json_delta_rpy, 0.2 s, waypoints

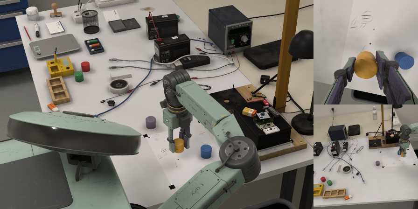R 524 443 90, 0 0 -100, 97 26 0, 37. Camera 69 -756 1174, 25 77 -58, 94 -33 -4

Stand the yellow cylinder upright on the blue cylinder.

{"arm": {"position": {"x": 21.1, "y": 0.3, "z": 6.0}, "rotation": {"roll": 0.0, "pitch": 0.0, "yaw": -0.1}, "grip": 0.23}}
